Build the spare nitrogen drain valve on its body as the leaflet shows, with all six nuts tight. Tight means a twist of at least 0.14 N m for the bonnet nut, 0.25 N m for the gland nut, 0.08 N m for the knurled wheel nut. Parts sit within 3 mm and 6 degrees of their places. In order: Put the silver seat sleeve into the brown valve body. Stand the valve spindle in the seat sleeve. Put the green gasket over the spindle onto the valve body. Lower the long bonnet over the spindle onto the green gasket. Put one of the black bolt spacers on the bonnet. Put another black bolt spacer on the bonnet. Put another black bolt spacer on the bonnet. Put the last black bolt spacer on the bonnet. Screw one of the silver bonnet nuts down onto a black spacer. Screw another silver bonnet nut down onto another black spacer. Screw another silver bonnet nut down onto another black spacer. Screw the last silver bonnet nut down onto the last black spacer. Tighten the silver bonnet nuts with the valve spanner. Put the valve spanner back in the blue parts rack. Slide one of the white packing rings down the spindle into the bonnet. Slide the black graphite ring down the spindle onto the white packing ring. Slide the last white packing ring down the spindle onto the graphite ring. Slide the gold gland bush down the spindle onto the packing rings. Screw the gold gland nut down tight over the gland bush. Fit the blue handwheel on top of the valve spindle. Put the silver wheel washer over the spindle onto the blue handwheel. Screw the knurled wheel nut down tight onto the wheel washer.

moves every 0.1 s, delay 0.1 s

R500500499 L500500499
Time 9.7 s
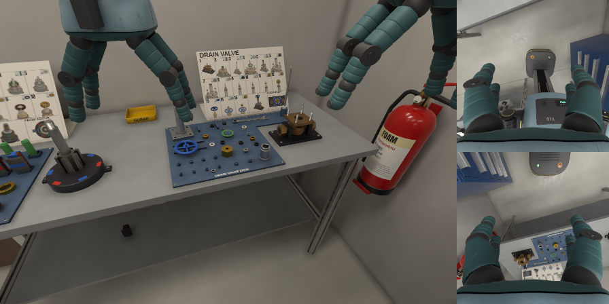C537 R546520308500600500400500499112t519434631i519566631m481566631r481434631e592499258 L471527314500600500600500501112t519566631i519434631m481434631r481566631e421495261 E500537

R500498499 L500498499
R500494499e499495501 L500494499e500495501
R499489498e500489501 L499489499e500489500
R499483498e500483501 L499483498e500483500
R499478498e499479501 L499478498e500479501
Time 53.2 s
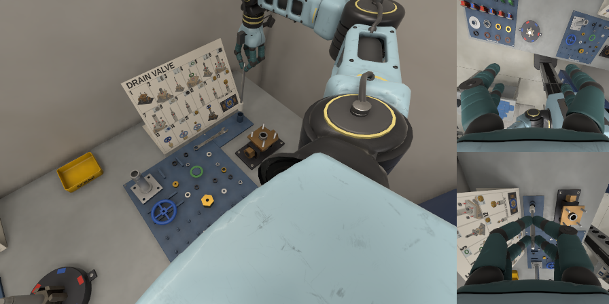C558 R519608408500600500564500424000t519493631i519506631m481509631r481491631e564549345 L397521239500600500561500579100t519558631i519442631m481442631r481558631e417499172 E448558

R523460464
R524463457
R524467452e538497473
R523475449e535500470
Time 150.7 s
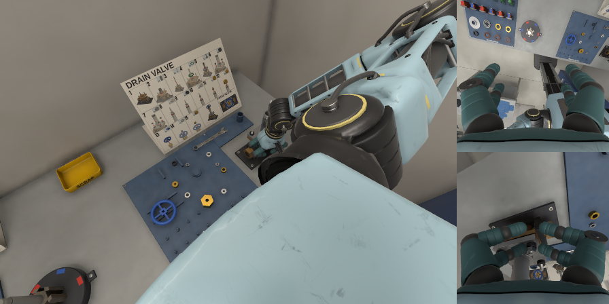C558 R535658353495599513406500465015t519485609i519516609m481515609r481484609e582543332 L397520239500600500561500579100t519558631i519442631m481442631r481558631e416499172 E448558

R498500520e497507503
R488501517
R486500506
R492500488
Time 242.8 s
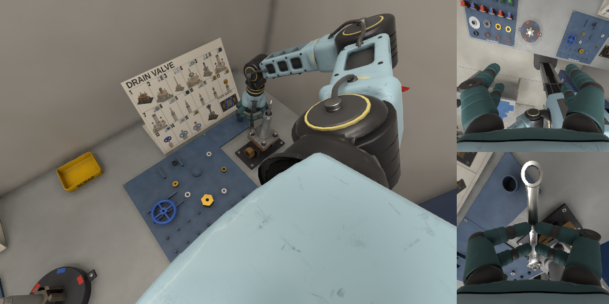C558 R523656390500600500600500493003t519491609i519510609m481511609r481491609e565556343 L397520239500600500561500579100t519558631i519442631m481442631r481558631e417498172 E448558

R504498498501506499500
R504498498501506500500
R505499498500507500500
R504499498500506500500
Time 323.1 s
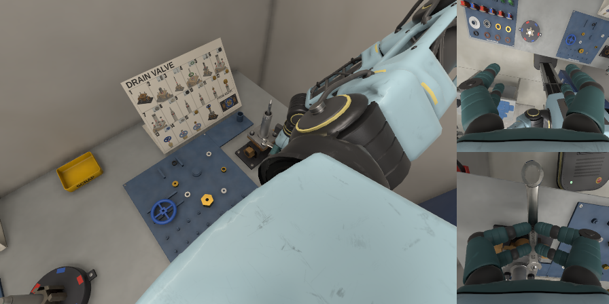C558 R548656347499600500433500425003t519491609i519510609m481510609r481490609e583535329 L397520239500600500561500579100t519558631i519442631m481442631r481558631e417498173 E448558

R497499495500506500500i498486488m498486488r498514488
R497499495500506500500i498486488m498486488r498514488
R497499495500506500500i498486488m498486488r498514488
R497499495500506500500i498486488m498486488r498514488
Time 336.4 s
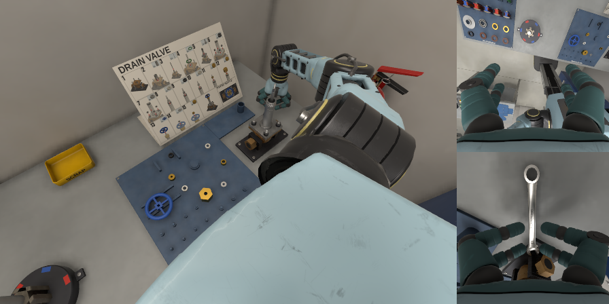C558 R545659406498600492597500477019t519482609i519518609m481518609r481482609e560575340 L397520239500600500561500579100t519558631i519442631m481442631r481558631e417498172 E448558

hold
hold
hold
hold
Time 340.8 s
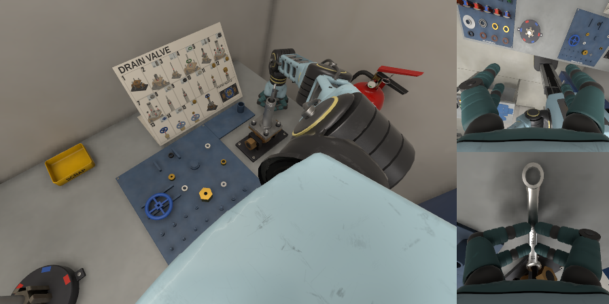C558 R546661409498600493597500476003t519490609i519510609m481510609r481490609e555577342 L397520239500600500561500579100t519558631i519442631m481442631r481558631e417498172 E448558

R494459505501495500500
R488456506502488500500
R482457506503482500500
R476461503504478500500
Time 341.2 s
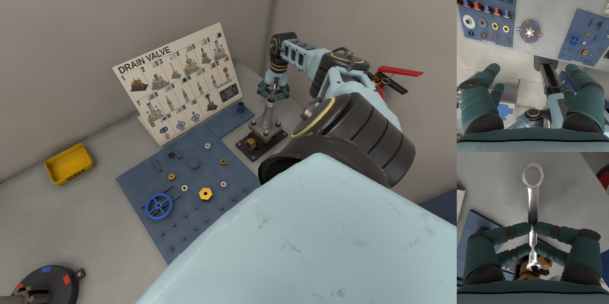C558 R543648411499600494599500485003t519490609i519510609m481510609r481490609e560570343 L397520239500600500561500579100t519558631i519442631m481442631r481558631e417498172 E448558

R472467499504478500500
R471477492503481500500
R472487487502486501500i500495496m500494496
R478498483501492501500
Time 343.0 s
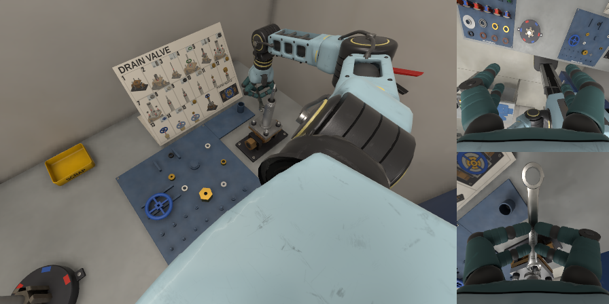C558 R529641405500600499599500515003t519490609i519510609m481510609r481490609e566563342 L397520239500600500561500579100t519558631i519442631m481442631r481558631e417498172 E448558

R499498496501498500500t500505497i500491492m500491492r500508494
R497498495501496500500m500490492
R497498494
R498499494500498500500r500509493
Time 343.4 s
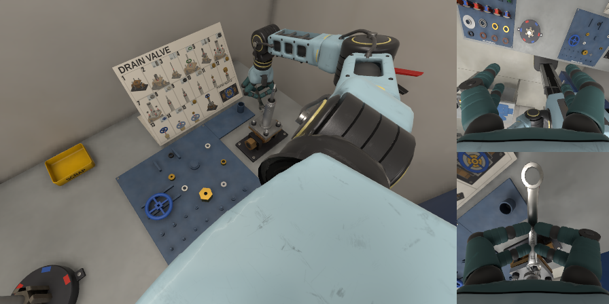C558 R528641404500600500598500518003t519490609i519510609m481510609r481489609e567562342 L397520239500600500561500579100t519558631i519442631m481442631r481558631e417498172 E448558

R501499495
R503499495
R504499496
R504499495
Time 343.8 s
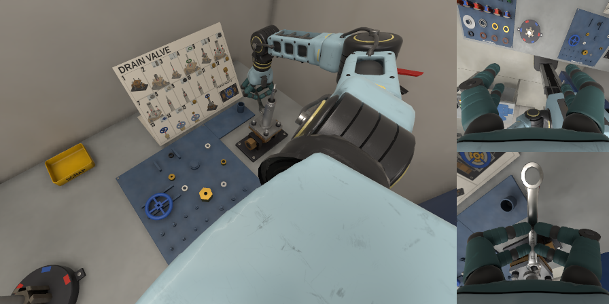C558 R528641403500600500598500519003t519490609i519510609m481510609r481490609e568561341 L397520239500600500561500579100t519558631i519442631m481442631r481558631e417498172 E448558

R503498494
R502498493
R500498497
hold
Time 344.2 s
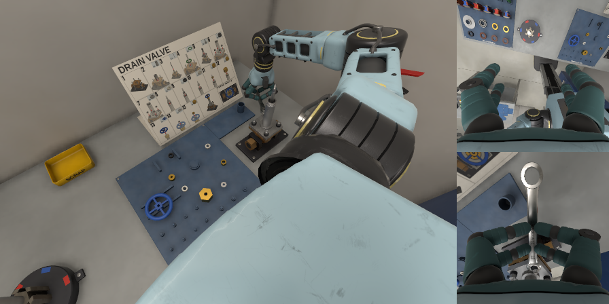C558 R529641401500600500598500519003t519490609i519509608m481510609r481490609e568559341 L397520239500600500561500579100t519558631i519442631m481442631r481558631e417498172 E448558

hold
hold
hold
hold
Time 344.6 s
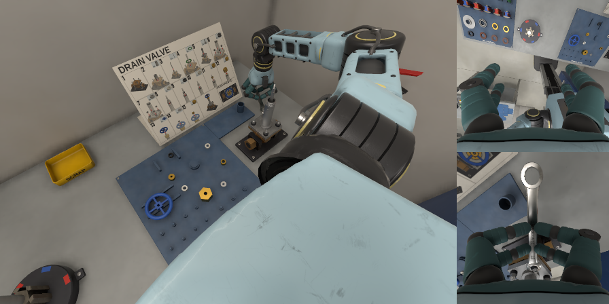C558 R529641402500600500598500519003t519490609i519509608m481510609r481490609e568561341 L397520239500600500561500579100t519558631i519442631m481442631r481558631e417498172 E448558

hold
hold
hold
hold
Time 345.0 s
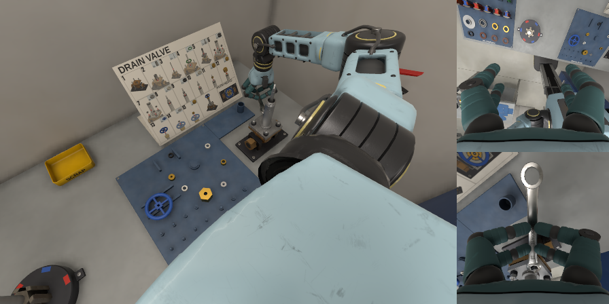C558 R529641402500600500598500519003t519490609i519509608m481510609r481490609e568560341 L397520239500600500561500579100t519558631i519442631m481442631r481558631e417499172 E448558

hold
R499499498500499500500i500492494
R498499498500497500500
R497499498500496500500
R498499498500497500500
R498499497500498500500
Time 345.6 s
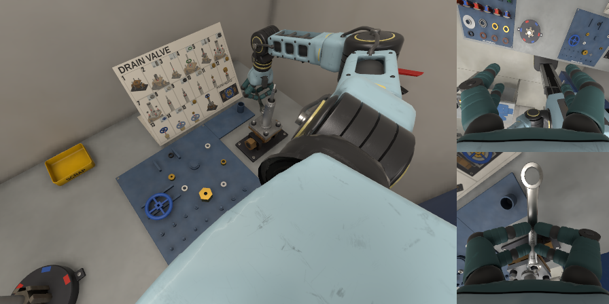C558 R528641402500600500597500523003t519490609i519509608m481510609r481490609e567561341 L397520239500600500561500579100t519558631i519442631m481442631r481558631e417498172 E448558

R499499497500500500500
R500499498500502500500
R503498498501505500500
R504498499501506500500
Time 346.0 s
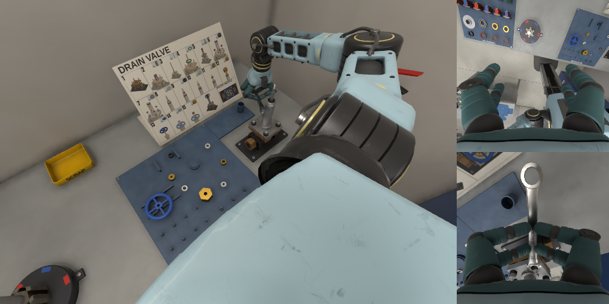C558 R528642402500600500598500522003t519490609i519509609m481510609r481490609e567561341 L397520239500600500561500579100t519558631i519442631m481442631r481558631e417498172 E448558

R506498499501507500500
R505499499500506500500
R505499499500505500500
hold
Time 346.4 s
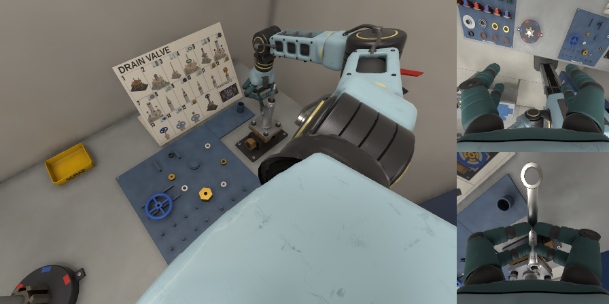C558 R530642402500600500599500515003t519490609i519510609m481510609r481490609e568560341 L397520239500600500561500579100t519558631i519442631m481442631r481558631e417499172 E448558

R500499498500500500500
R498498497500498500500
R496498496500496500500
R496499496500495500500
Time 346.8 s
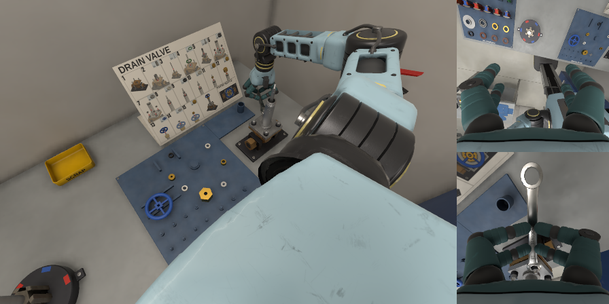C558 R529642402500600500599500517003t519490609i519509609m481510609r481490609e568560341 L397520239500600500561500579100t519558631i519442631m481442631r481558631e417498172 E448558

R495499496500494500500
R497499497500495500500
R498498497500496500500
hold
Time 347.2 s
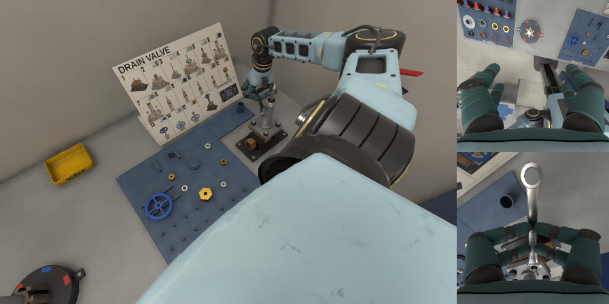C558 R528642402500600500597500523003t519490609i519510609m481510609r481490609e568560341 L397520239500600500561500579100t519558631i519442631m481442631r481558631e417499172 E448558

R501498498501501500500
R502498498501503500500
R503499498500505500500
R503499498500506500500
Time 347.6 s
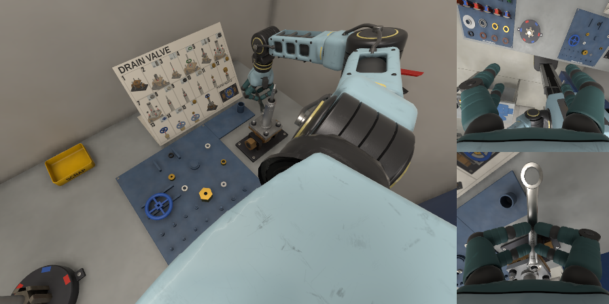C558 R529641401500600500598500521003t519490609i519509609m481510609r481490609e568559341 L397520239500600500561500579100t519558631i519442631m481442631r481558631e417498172 E448558

R504499498500506500500
R504499499500506500500
R503499498
R502499498
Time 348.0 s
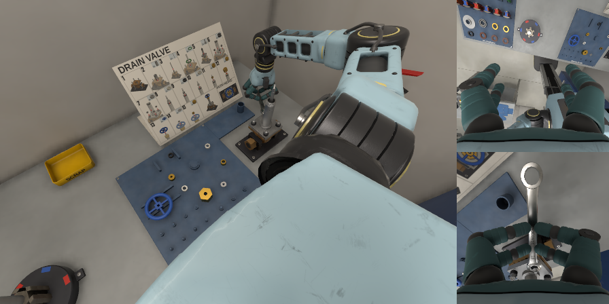C558 R530642402500600500599500515003t519490609i519510609m481510609r481490609e568559341 L397520239500600500561500579100t519558631i519442631m481442631r481558631e417498172 E448558

R501499498500500500500
R499499497500498500500
R497498497501496500500
R495498496501494500500
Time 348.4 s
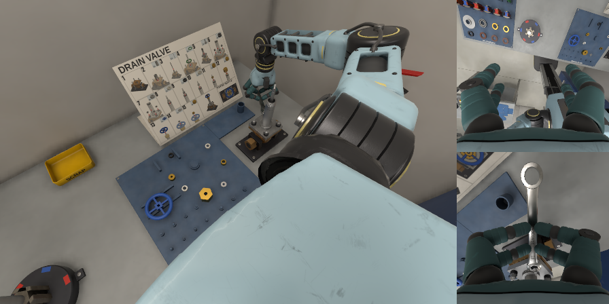C558 R530642401500600500599500517003t519490609i519510609m481510609r481490609e569559341 L397520239500600500561500579100t519558631i519442631m481442631r481558631e417498172 E448558

R495498496501494500500
R496499496500495500500
R498499497
R500498497500499500500
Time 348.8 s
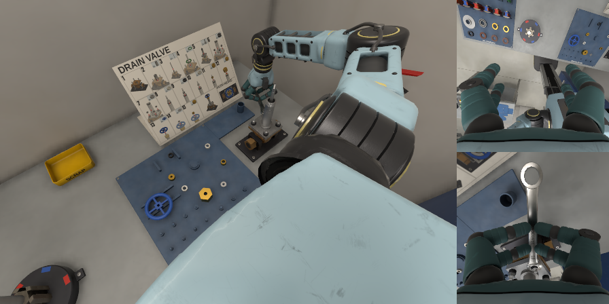C558 R528642401500600500597500524003t519490609i519510609m481510609r481490609e568559341 L397520239500600500561500579100t519558631i519442631m481442631r481558631e417498172 E448558

R500498498
Rt500506496r500509492
hold
hold
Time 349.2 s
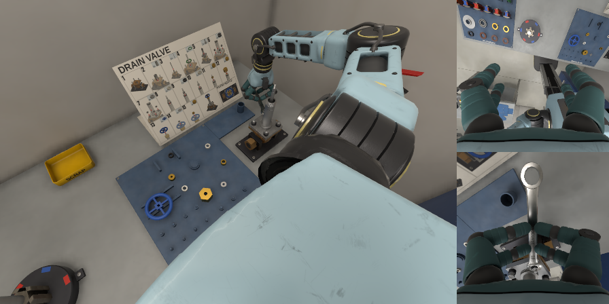C558 R528642401500600500597500524003t519490609i519510609m481510609r481490609e568559341 L397520239500600500561500579100t519558631i519442631m481442631r481558631e417498172 E448558

hold
R501499498500501500500
R503499498500504500500
R505498497500506500500
R504498497
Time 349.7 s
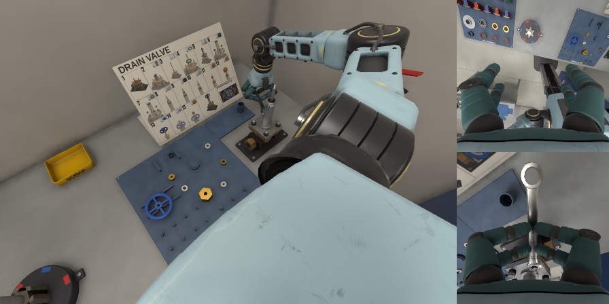C558 R529642401500600500598500521003t519490609i519510609m481510609r481490609e569558341 L397520239500600500561500579100t519558631i519442631m481442631r481558631e417498172 E448558

R502498497
R501499497
R501499497
R501499496
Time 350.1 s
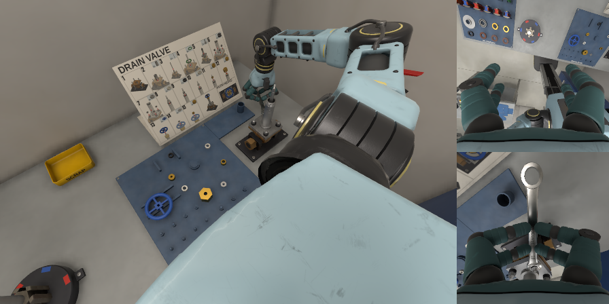C558 R530642400500600500598500519003t519490609i519510609m481510609r481490609e569557341 L397520239500600500561500579100t519558631i519442631m481442631r481558631e417499172 E448558

hold
hold
R500498498
hold
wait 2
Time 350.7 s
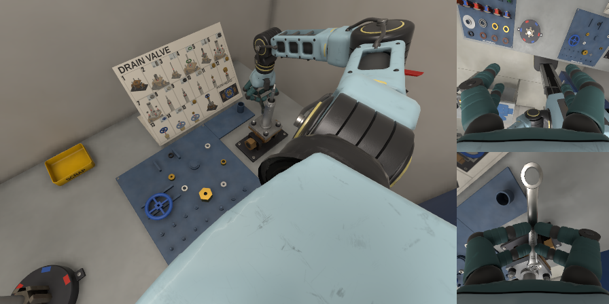C558 R530642400500600500598500519003t519490609i519510609m481510609r481490609e569556341 L397520239500600500561500579100t519558631i519442631m481442631r481558631e417498172 E448558

Rm500490492r500510492
R501498498500502500500t500509494i500488490m500486488r500514488
R502498498500503500500i500487490
R503498498500504500500m500486487r500514487
R503499498500505500500
R504499499500506500500t500509493
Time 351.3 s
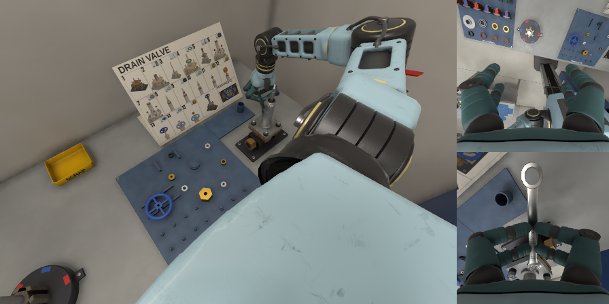C558 R530642400500600500599500515003t519490609i519510609m481510609r481490609e569556341 L397520239500600500561500579100t519558631i519442631m481442631r481558631e417498172 E448558

R504499499500506500500
R504498499500506500500
R505498499500507500500
R505498498500507500500
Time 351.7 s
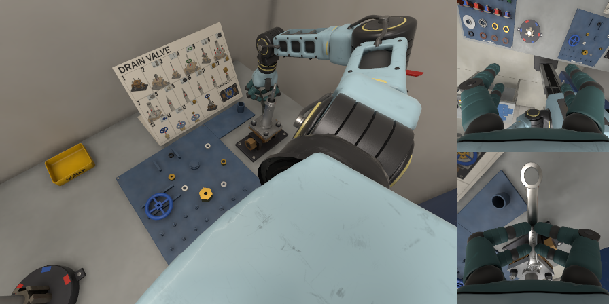C558 R532642400500600500600500509003t519490609i519509609m481510609r481490609e570555341 L397520239500600500561500579100t519558631i519442631m481442631r481558631e417498172 E448558

R505498498500507500500
R504498498500506500500
R504498498500506500500
R504498498500506500500
